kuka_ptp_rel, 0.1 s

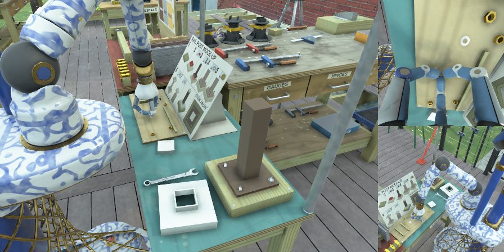R joints -35 49 13 115 -30 19 93, 339 291 784, 0 0 -100, 93 -36 0, 10, tips 0 -12 132, 12 6 133, -11 6 133. Torso joints 579. Base. Camera 223 -611 1349, 25 78 -57, 95 -31 -2

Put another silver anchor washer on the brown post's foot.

PTP_REL {A1 3.10, A2 -1.29, A3 0.12, A4 1.69, A5 -0.38, A6 -0.38, A7 -2.39}
GRIP(0.0)
